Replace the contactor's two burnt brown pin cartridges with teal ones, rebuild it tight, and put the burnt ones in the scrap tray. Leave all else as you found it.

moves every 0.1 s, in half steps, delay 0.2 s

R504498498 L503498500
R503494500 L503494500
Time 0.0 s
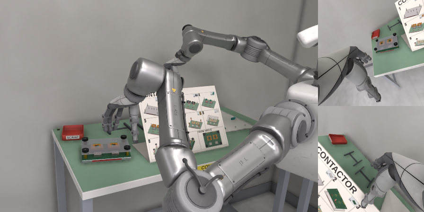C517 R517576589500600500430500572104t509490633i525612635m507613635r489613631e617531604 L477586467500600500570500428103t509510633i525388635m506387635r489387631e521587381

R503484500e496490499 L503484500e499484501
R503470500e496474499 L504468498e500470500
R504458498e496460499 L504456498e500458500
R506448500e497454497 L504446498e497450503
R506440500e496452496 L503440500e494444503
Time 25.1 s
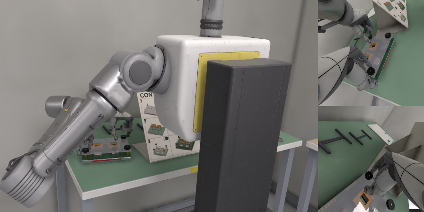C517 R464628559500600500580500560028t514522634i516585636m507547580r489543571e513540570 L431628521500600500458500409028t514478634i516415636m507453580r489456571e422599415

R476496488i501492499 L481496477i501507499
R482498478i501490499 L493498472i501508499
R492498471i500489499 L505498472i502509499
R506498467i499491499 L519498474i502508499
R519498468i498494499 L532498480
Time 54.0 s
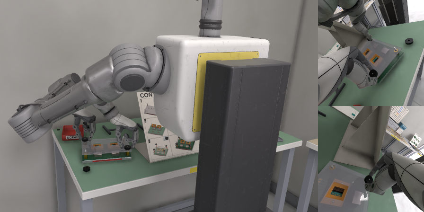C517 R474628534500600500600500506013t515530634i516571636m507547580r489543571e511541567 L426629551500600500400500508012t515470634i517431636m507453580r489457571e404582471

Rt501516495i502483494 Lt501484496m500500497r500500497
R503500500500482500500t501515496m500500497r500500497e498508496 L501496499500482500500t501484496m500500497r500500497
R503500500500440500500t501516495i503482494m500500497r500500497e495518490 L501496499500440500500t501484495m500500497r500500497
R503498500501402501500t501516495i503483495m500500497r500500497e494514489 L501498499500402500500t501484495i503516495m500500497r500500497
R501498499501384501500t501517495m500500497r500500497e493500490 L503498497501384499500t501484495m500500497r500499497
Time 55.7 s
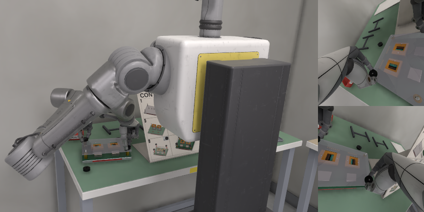C517 R474629534500600500525500597012t515531634i516569635m507549568r489547560e510534567 L425629551500600500462500408011t515469634i517432635m507451567r489453560e413598443

Rt500499500i501500500 Lt500501500i500500499
Rt499496500i500503500 Lt499504500i500497500
Rt499493500i500508499m500499505r500498505 Lt499507500i500491500m500501505r500501505
Rt499493500i499509499m500500506r500498507 Lt499507500i500491500m500501507r500501506
Ri499506500m499500506r500498507 Li499494500m500501508r500501506
Ri500502500m499500506r500500506 Lm500500506r500501506
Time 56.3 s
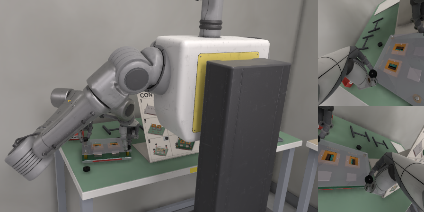C517 R474629534500600500525500597017t515528634i517573636m507549569r489546561e510534566 L426629551500600500462500408016t515473634i517428635m507452569r489454561e413598443

Rm500499505r500500504 Lm500500504
R501498496i500499500m500500502 L500496494r500501503
R497496483m500500502r500500501e498516496 L492496485m500500502
R488496472e498534493 L484496477r500500501
R479498475e498544490 L475496480
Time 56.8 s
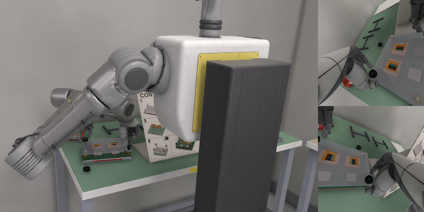C517 R474629534500600500525500597026t514522634i517580635m507547579r489543571e509534566 L425629551500600500462500408025t514478634i516420635m507453579r489456570e412598443

R475498480e498538490 L471498484
R477498478i501493500e492522485 L472498483i500506499
R486500471i501491499e488510481 L482500475i501508499
R499498466i501490499e488508481 L495498470i501508499
R512498470i500489499 L510496471i501506500
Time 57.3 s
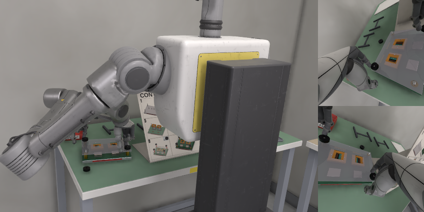C517 R468628529501600500526500597029t514522634i516586636m507548580r489543571e509542564 L419628547500600500462501408028t514478634i515415636m507453580r489456571e410595438

R525498479 L523496478
R534498493i499498500 L531498488i501500500
R535498503i499503500 L537500499i500498500
R533500512i499505500 L534500507i500496500
R526500519i499507501e516504521 L530500517i499494501
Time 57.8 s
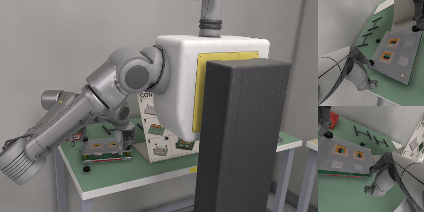C517 R471628523500600500525500597023t514522634i517574635m507548580r489543571e507544562 L421628540500600501462501408023t514479634i517425635m507453580r489456571e411595433

R519500526i499509501e521508525 L522498523i499491502
R507500531i499511502e513498518 L511498529i499489502
R493500531i499512502e505486510 L495498528i499489501
R477500522i500510501e500490503 L481500523i499491501
R469498510e500510497 L472500512i499497500
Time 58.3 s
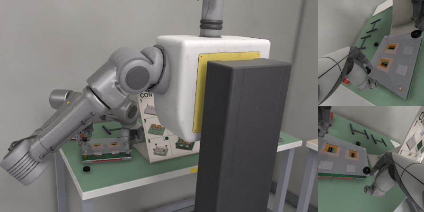C517 R477628527500600500525500597024t514522634i516576635m507548580r489543571e511544567 L427628544500600500462500408023t514478634i517424635m507453580r489456571e413598437

R470498494i500497499e498526490 L470496500i500503500
R475498485i500494499e492520485 L471496490i500505499
R481498479i500493500e487510479 L477496484i500506499
R488498472i501490500 L484498477i501508499
R499498469i501489499 L495498470i501508500
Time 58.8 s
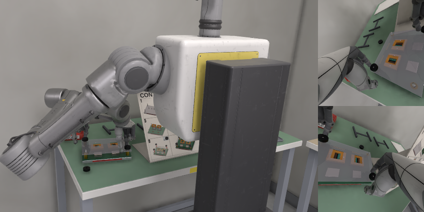C517 R470628530501600500526500597029t514522634i516587636m507548580r489544571e511546566 L421628547500600500462500408028t514478634i516414636m507453580r489456571e411595439

R512498470i500489499 L510498471
R526498478i500493499 L523496478
R535498489i499497500 L532498486
R537498502i500502500 L538500497
R533498512i499505501 L537500507i501497500
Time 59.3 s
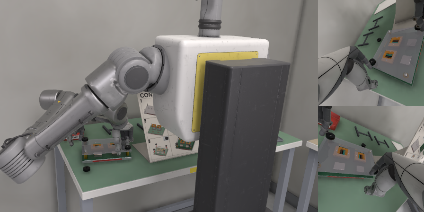C517 R469628523500600500525500597024t514522634i517576635m507548580r489544571e508547562 L419628541500600501462501407023t514479634i516424635m507453580r489456571e411594433

R528500520500500500500i499507501 L533500517i501495500
R518500528i499509501 L524498525i500492501
R507500531i499511501 L511498529i499490501
R491500530i499512501e503484508 L497498530i498490501
R477500522i500510501e494486497 L482498525i498490501
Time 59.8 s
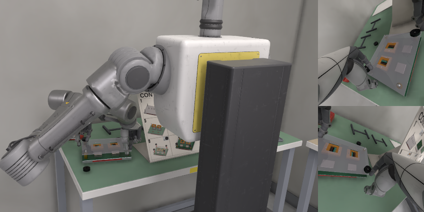C517 R476628526500600500525500597022t514522634i517573635m507548580r489544571e512547566 L427628543500600500462500408022t514478634i518427634m507453580r489456571e413597436

R469498510e491494492 L471498514
R469498495i500497500e492510488 L469498501
R474498487i500494499e489514482 L471496490i500501500
R482498478i500493499 L478496482i500503500
R491498472i501491499 L485496478i500506500
